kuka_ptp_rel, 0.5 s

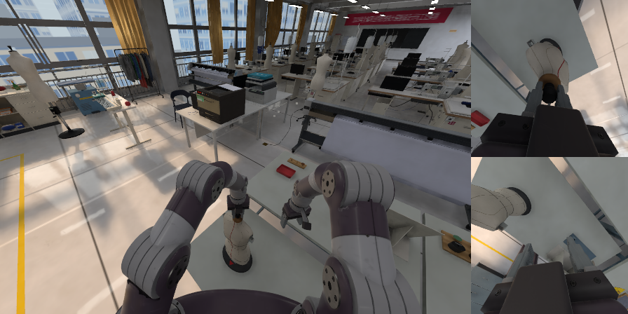R joints 8 13 32 103 0 33 -20, 405 -235 521, 0 0 -100, 22 -98 0, 68. L joints -25 34 19 87 0 39 -149, 456 2 494, 0 0 -100, -10 100 0, 28. Torso joints 987. Base. Camera 30 1 1176, 79 2 -61, 3 -100 0

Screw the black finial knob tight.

L: PTP_REL {A1 0.05, A2 0.01, A3 -0.01, A4 0.00, A5 0.09, A6 0.01, A7 -0.28}
L: GRIP(43.3)
